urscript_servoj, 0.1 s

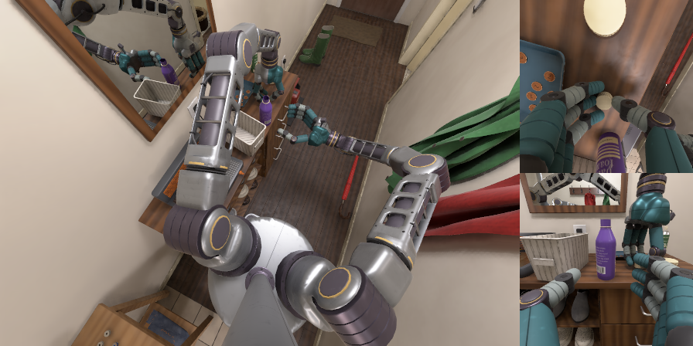R joints 22 88 22 70 51 62 -58, 728 189 76, 0 100 0, 100 0 0, 116, tips 0 -73 232, 37 71 234, 0 71 234, -37 71 234. L joints 10 65 -7 55 -16 56 102, 871 370 40, 0 0 -100, 26 -96 0, 31, tips 0 25 229, 37 -16 231, 0 -34 236, -37 -17 231. Torso joints 229. Camera 33 26 1019, 35 17 -92, 43 -91 0
servoj([0.3889, 1.5420, 0.3870, 1.2254, 0.8829, 1.0802, -1.0108]) # right
rq_move(109) # right
set_thumb([0.000, -0.073, 0.232]) # right
set_index([0.037, 0.071, 0.234]) # right
set_middle([0.000, 0.071, 0.234]) # right
set_ring([-0.037, 0.071, 0.234]) # right
servoj([0.1743, 1.1407, -0.1169, 0.9656, -0.2865, 0.9709, 1.7724]) # left
rq_move(216) # left
set_thumb([0.000, 0.025, 0.229]) # left
set_index([0.037, -0.016, 0.231]) # left
set_middle([0.000, -0.034, 0.236]) # left
set_ring([-0.037, -0.017, 0.231]) # left
set_torso([0.229])

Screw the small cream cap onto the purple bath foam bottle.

servoj([0.3892, 1.5414, 0.3871, 1.2268, 0.8832, 1.0790, -1.0116]) # right
rq_move(108) # right
set_thumb([0.000, -0.074, 0.232]) # right
servoj([0.1645, 1.1118, -0.1184, 0.9727, -0.2822, 0.9972, 1.7703]) # left
rq_move(234) # left
set_thumb([0.000, 0.019, 0.228]) # left
set_index([0.037, -0.018, 0.231]) # left
set_middle([0.000, -0.018, 0.232]) # left
set_ring([-0.037, -0.018, 0.231]) # left
